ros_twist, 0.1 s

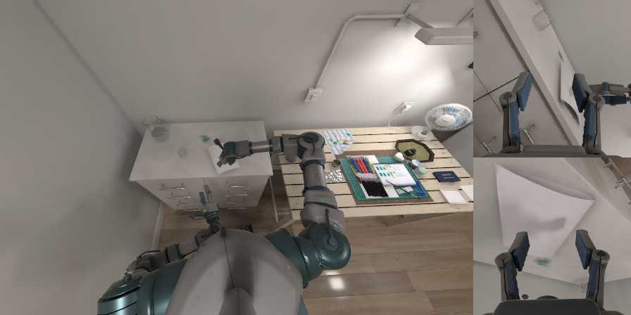R 526 -70 922, 34 13 -93, -46 89 -4, 62. L 390 74 897, 99 13 -8, 15 -55 82, 55. Base. Head -15 58. Camera 63 -18 1701, 51 -14 -85, -26 -97 0

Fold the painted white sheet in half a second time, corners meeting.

right_twist: {linear: {x: -0.013, y: -0.025, z: -0.006}, angular: {x: 0.20, y: -0.16, z: -0.64}}
right_gripper: {position: 0.058}
left_twist: {linear: {x: 0.000, y: 0.000, z: 0.000}, angular: {x: 0.00, y: 0.00, z: 0.00}}
left_gripper: {position: 0.055}
cmd_vel: {linear: {x: 0.000, y: 0.000}, angular: {z: 0.00}}
head: {pan: 0.00, tilt: 0.00}
